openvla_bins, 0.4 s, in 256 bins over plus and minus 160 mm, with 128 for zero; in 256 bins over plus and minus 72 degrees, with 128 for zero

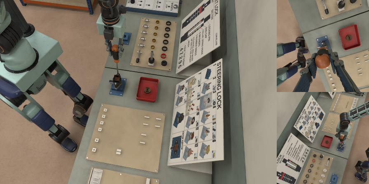R -100 -175 921, 0 49 87, 97 21 -11, 31. Base. Camera 1768, 0 -49 -87

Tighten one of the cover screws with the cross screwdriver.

127 127 129 128 86 52 40 128 128 128
